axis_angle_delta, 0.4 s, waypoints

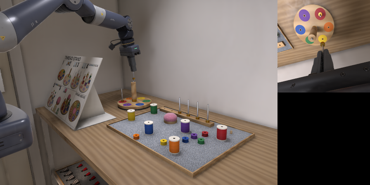R 751 108 182, 19 -3 -98, 16 99 0, 4. Base. Camera -19 -650 333, 70 67 -25, 68 -73 -5

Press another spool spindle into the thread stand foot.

position: -0.5 3.4 -6.0; rotation: 0.70 -0.69 0.19 0.3; gripper: 0.0
base: 0.0 0.0 0.0
